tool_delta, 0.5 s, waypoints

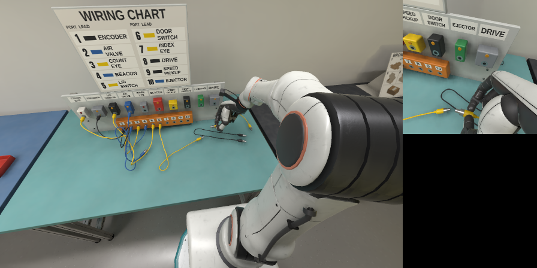R 79 551 527, -38 89 -26, -3 27 96, 0, tips 24 50 154, 26 79 157, 9 64 89, -14 61 80, -31 60 72. Base. Head -8 49. Camera 1495, 0 75 66, 100 0 0

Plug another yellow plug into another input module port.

R538488515490509533501t502510496i501491496m500500500r500500500l501499500 B500500500 E501500
